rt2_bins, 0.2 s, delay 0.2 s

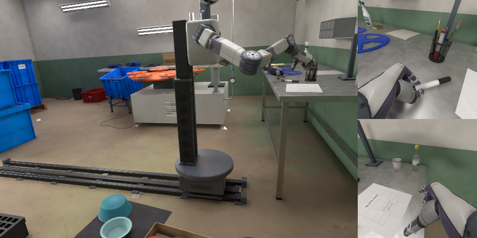R 639 -50 954, 8 51 -85, 99 -16 -1, 72, tips 15 -12 123, 15 105 124, 6 44 74, -10 40 67, -21 39 60. L 607 417 814, 49 -41 -77, -65 -76 -1, 4, tips 17 -33 125, 16 -59 126, 7 -45 63, -10 -42 56, -22 -42 51. Base. Camera 302 -1618 1146, -27 91 -30, 96 26 -7

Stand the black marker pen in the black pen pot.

0 128 128 128 128 128 128 64 128 128 128 128 128 128 128 128 128 128 128 128 128 128 128 128 128 142 131 129 126 255 127 130 129 128 126 129 128 128 128 128 128 128 128 128 128 128 128 128
